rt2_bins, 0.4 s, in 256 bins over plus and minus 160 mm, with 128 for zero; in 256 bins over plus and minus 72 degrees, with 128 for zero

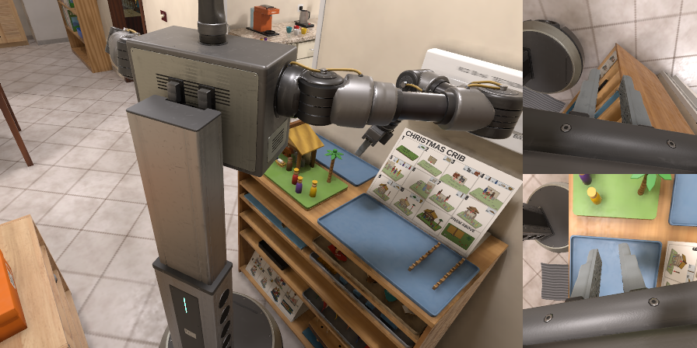R 402 -347 275, 7 37 -93, 98 -19 0, 22. L 421 381 134, 0 0 -100, 100 -4 1, 25. Base. Camera -609 -432 862, 73 33 -59, 43 -90 4

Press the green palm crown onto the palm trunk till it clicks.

1 128 128 128 128 128 128 203 128 128 128 128 128 128 198 128 128 128
